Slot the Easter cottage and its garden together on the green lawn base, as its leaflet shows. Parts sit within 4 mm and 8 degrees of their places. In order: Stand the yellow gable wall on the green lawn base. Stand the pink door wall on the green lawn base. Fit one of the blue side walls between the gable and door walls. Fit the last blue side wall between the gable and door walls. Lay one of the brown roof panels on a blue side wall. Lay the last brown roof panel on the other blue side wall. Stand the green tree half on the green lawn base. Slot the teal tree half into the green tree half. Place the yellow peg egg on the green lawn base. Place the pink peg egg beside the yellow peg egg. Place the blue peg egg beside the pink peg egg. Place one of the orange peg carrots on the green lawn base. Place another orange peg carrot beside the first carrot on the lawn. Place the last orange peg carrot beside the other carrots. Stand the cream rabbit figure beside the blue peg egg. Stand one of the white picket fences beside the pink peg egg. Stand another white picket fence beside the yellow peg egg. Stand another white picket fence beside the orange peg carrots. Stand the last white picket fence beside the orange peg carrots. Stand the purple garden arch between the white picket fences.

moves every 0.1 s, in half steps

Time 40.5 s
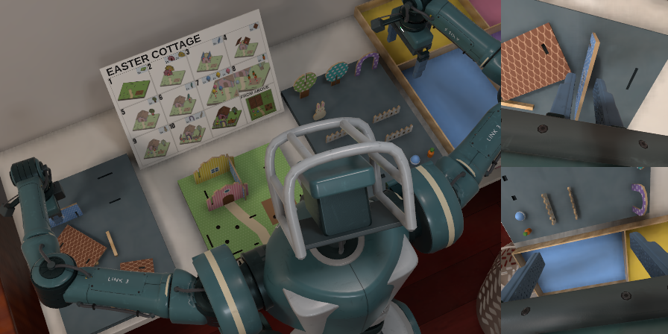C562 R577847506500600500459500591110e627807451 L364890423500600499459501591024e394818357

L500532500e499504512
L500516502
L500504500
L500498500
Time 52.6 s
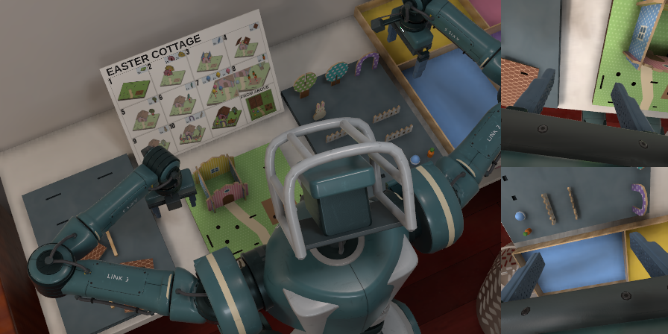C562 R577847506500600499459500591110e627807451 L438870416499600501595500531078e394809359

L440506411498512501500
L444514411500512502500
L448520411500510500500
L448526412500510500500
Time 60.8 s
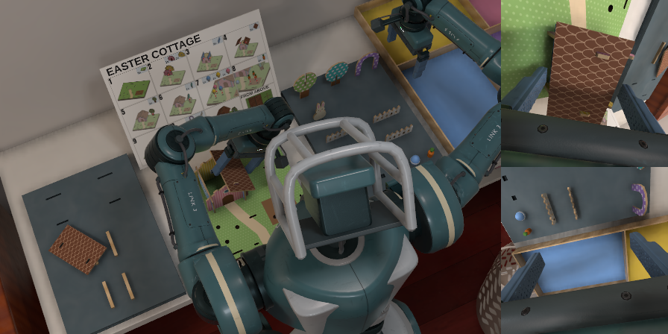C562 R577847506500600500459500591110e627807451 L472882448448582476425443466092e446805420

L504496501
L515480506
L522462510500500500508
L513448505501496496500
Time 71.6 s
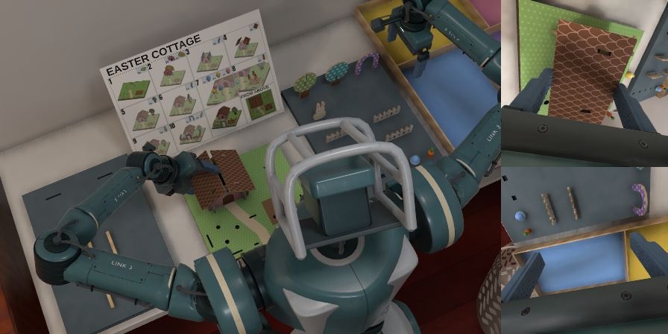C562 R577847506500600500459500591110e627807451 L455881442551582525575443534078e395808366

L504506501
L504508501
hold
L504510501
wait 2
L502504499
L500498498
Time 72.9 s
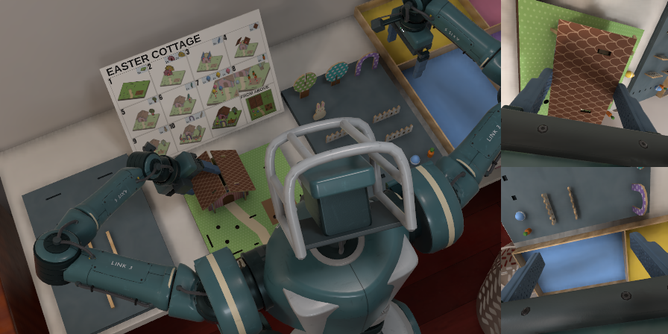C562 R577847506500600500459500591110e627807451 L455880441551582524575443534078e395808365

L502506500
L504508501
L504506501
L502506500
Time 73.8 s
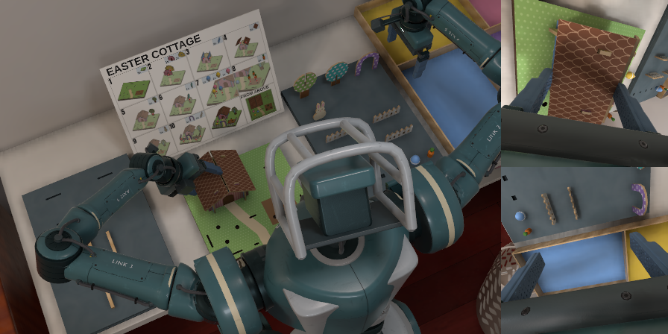C562 R577847506500600500459500591110e627807451 L456882442551582525575443534078e396809367

L502506500
hold
hold
R478504505500500500460 L502506500500500500514
R450508508500500500460 L500504498500500500512
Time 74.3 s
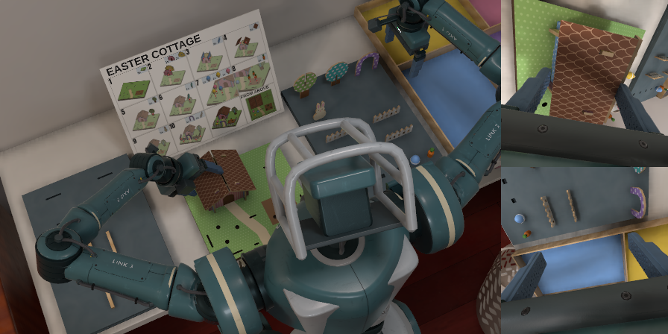C562 R574848506500600500459500591101e626807452 L456882442552582525575443534088e396809367

R425514512500500500460 L491488494
R407518516500500500460e443486539 L478468488
R399520518500500500460 L456448485499500506500
R400522522500500500460 L439440480495500513500e496468458
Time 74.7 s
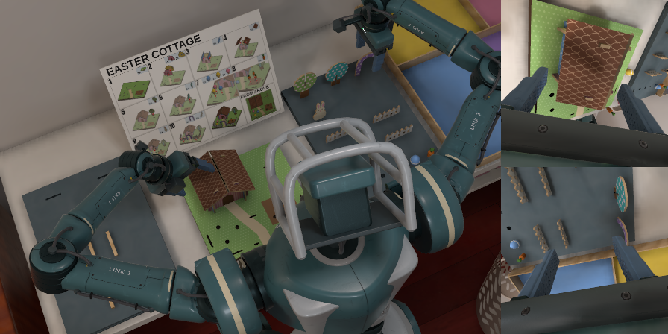C562 R553852510501600499459501591065e613804461 L449874439549584524576446535090e395807361

R402528520500500500460 L425440477492500516500e498468458
R402530519502500500463 L416446472489500520500e500476461
R403534517 L411452469488500522500e501480463
R407538518 L410452471488500524500
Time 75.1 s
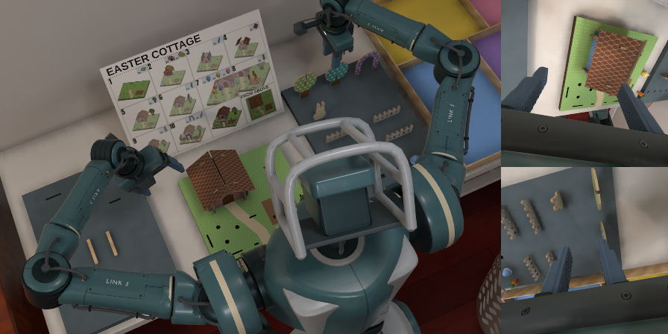C562 R532859514501600499459501591029e595805469 L431862433536592518583460538090e394801352

R419544517 L409456467487500526500
R437552513 L406460466487500526500
R463552507 L401464469487500526500
R484544504 L397466474487500526500
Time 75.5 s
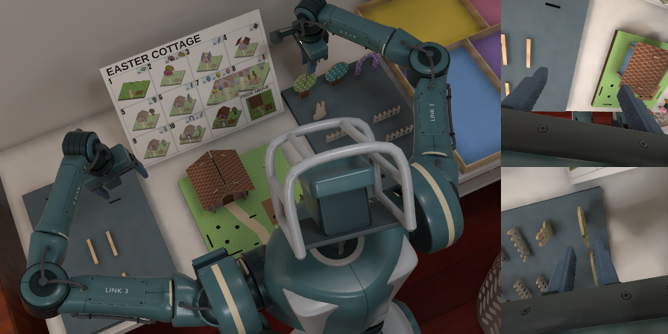C562 R520870516501600499459501591023e581810472 L410854426518598509589480541090e395799346

R497524503 L397472476489500526500e503486495
R500508502 L401480475490500524500e503486495
L413492476491500518500
R502500500500502500500 L431506480492500515500
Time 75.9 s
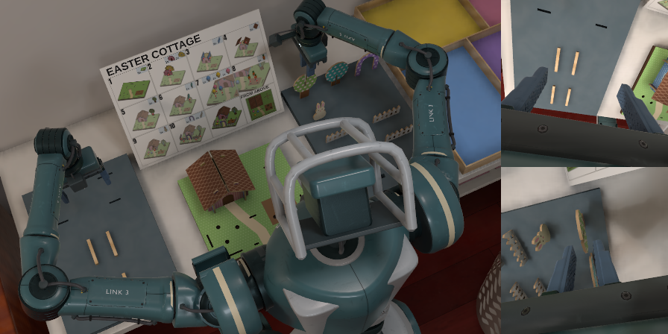C562 R520872516500600500459500591023e581811472 L390850420503600503591497542090e395797345

L456520487
L475524492497500505500
L488516497
hold
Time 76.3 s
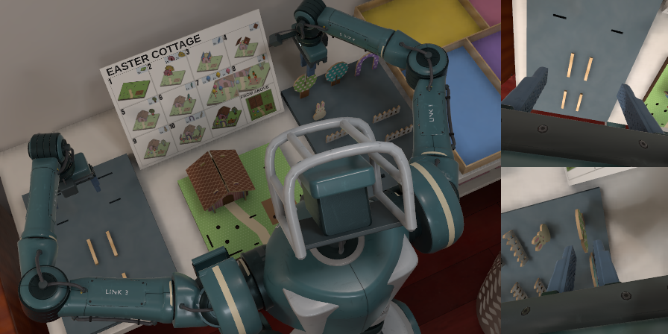C562 R520872516500600500459500591023e581811472 L385854419499600500591501542090e395799345

L500502500
hold
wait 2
R493516494500498500500
R490534489
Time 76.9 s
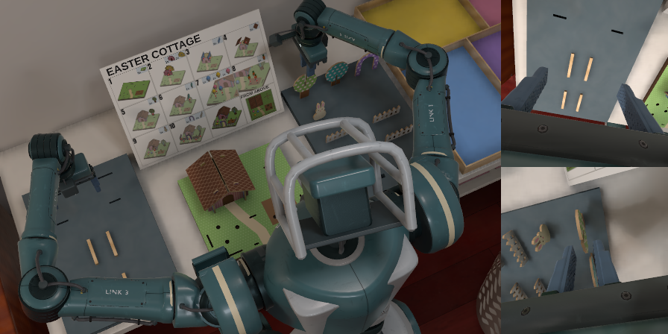C562 R520873516500600500459500591023e581812472 L385854419499600500591501542090e395799344

R492548492500498500500
R497550497
R500540500
R504526501
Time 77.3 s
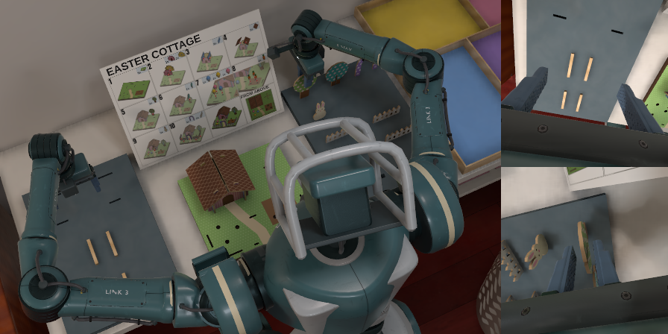C562 R519883515500600500458501591023e580816472 L385854419499600500591501542090e395799344

R502512500
hold
hold
R500500500500500500476
hold
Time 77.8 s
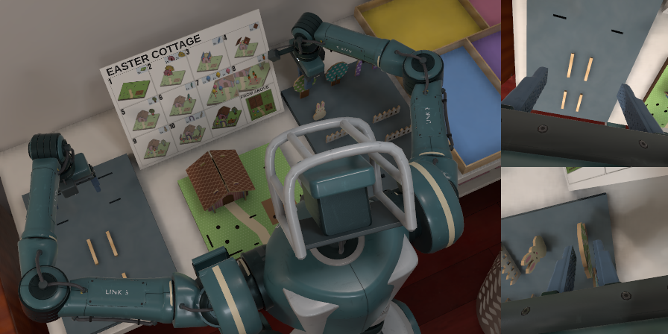C562 R519885515500600500458500591023e580817472 L385854419499600500591501542090e395799344

hold
hold
hold
hold
R500498498
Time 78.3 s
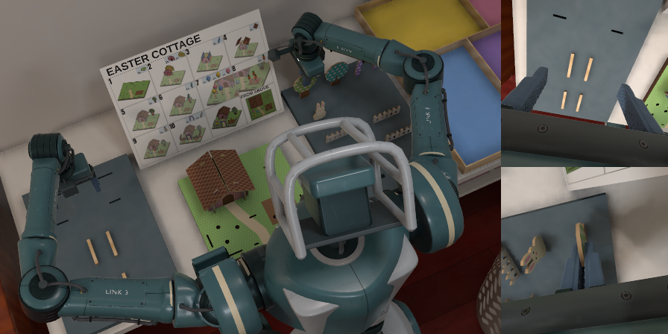C562 R519885515500600500458500591003e580817472 L385854419499600500591501542090e395799344

R502486499
R500472498
R499458496
R495450486
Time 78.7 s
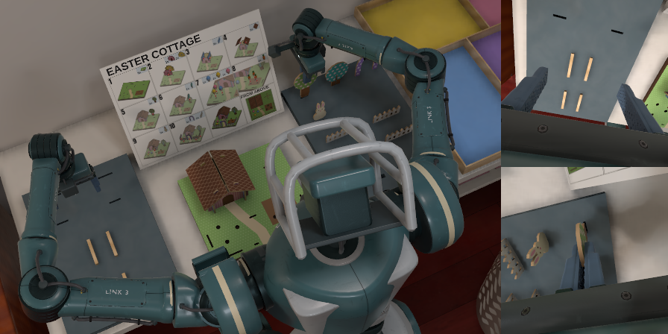C562 R519879515500600500458500591003e581815472 L385854419499600500591501542090e395799344

R484452465
R472460439
R464472423
R462482416
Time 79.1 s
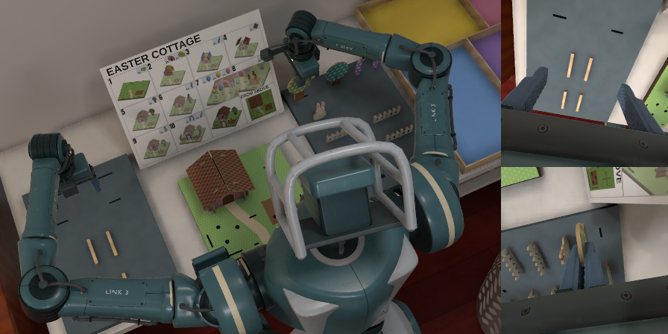C562 R513870503500600500458500591003e582810472 L385854419499600500591501542090e395799344

R461490412
R459494411e484486500
R459500409e477488500
R457506409e471496501
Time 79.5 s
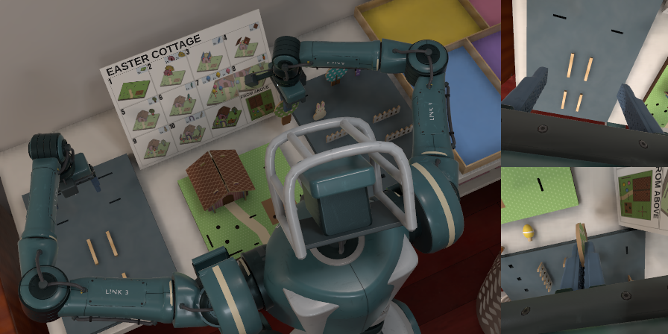C562 R506869486500600500458500591003e579807472 L385854419499600500591501542090e395799344

R456512414e463500501
R457518419
R465530433
R475540450
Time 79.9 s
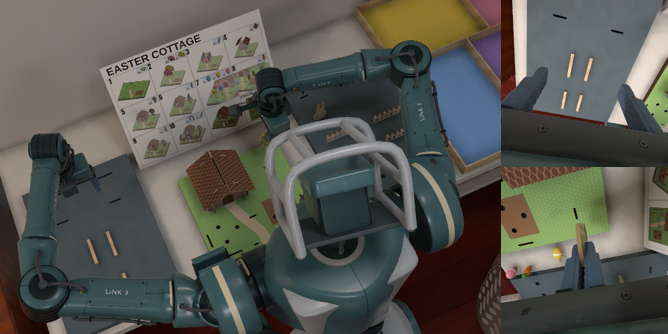C562 R496873466501600500458500591003e570809472 L385854419499600500591501542090e395799344

R487542472
R496538491
R500522500
hold
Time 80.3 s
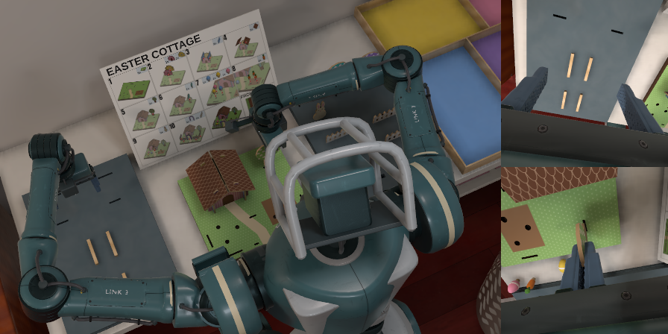C562 R494881462500600500458500591003e568812472 L385854419499600500591501542090e395799344

hold
R500500500
hold
R496506501
R493512502
R496512499
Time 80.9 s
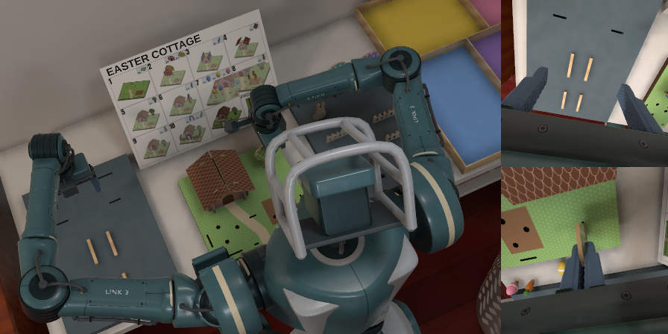C562 R493882462500600500458500591003e567813472 L385854419499600500591501542090e395799344

R499508496
R500506492
R502506490
R501510494
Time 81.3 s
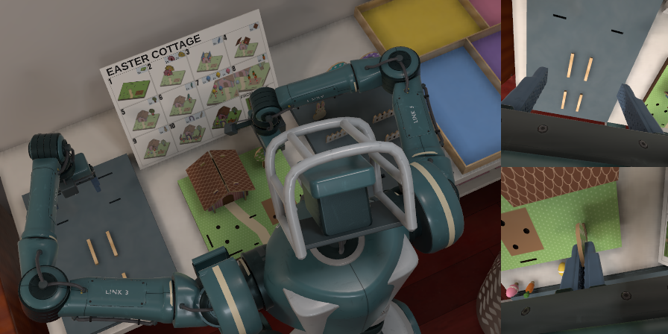C562 R493883461500600501458499591003e567813472 L385854419499600500591501542090e395799344

R500510498
R498512500
R498512500
R500508500500500500500
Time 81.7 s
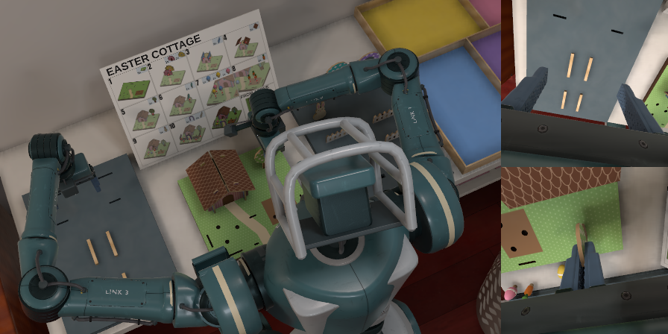C562 R493885462501600500458500591003e566814472 L385854419499600500591501542090e395799344

hold
hold
R500506500500500500515
hold
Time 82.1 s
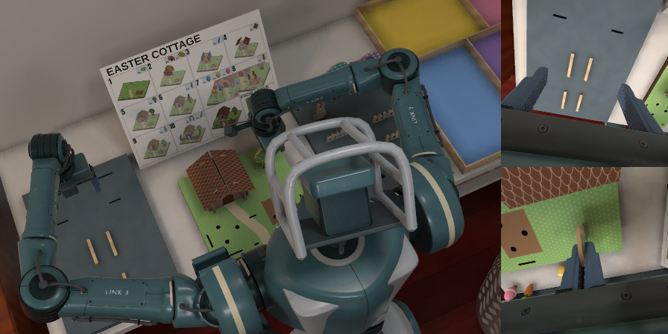C562 R493885462500600500458500591004e566814472 L385854419499600500591501542090e395799344

hold
hold
hold
R500500500
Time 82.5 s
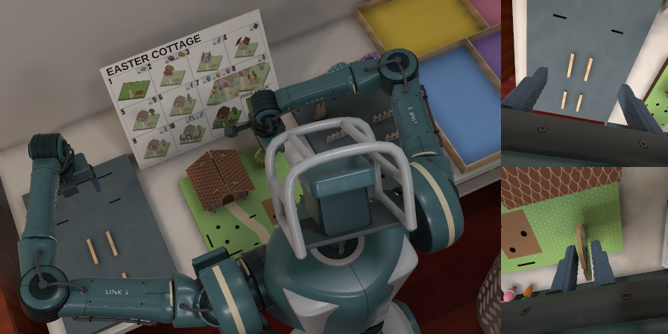C562 R493885462500600500458500591018e566815472 L385854419499600500591501542090e395799344

R500490500
R498470500
R498450500
R500438502
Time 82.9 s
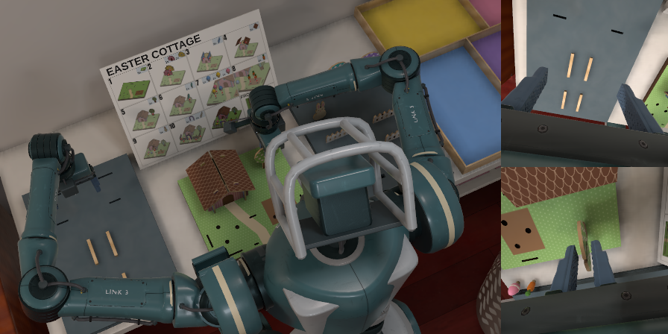C562 R493879462500600500458500591018e567812472 L385854419499600500591501542090e395799344

R511440513500500500506
R524448535
R540460555
R553470567
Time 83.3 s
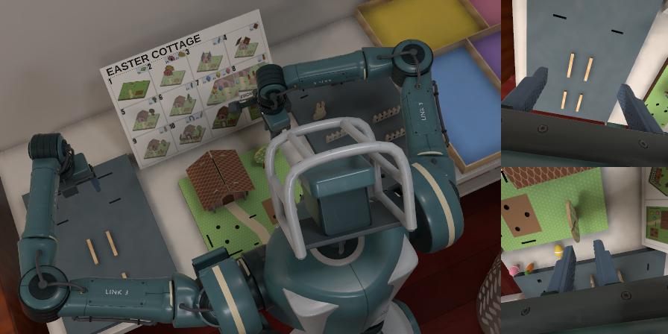C562 R498868468500600500458500591024e573807472 L385854419499600500591501542090e395799344

R561476575
R562482580e553488495
R562488582e549494494
R560492581e538502495
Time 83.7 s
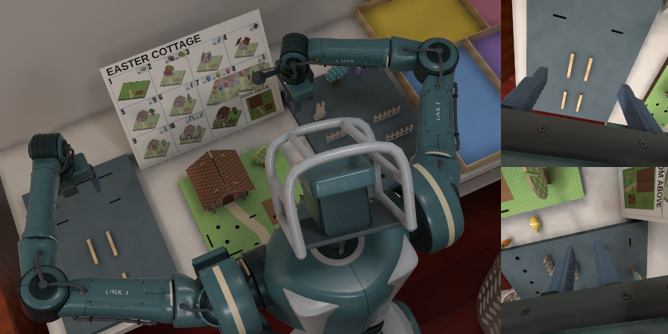C562 R511864486500600500458500591024e585805471 L385854419499600500591501542090e395799344

R562496582
R566498581
R568502581
R566504581
